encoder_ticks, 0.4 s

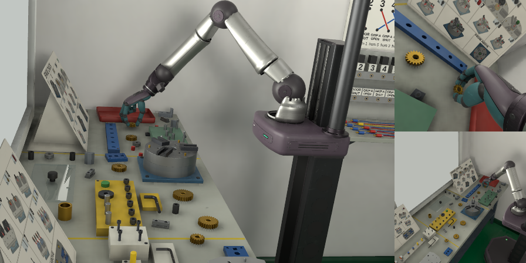R joints 38 51 -7 87 70 29 -98, 548 -334 24, 0 0 -100, 100 -3 0, 21, tips 16 29 124, 24 64 125, 6 66 125, -10 42 57, -21 41 52. Torso joints 705. Base. Camera 830 1627 631, -26 -92 -30, -97 23 11
2480,2630,1970,3035,2840,2383,930,21,16,29,124,24,64,125,6,66,125,-10,42,57,-21,41,52,705,0,0,2048

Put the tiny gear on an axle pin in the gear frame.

2448,2538,1935,3083,2784,2414,1006,6,16,37,122,23,62,125,6,60,123,-10,42,57,-21,41,51,705,0,0,2048
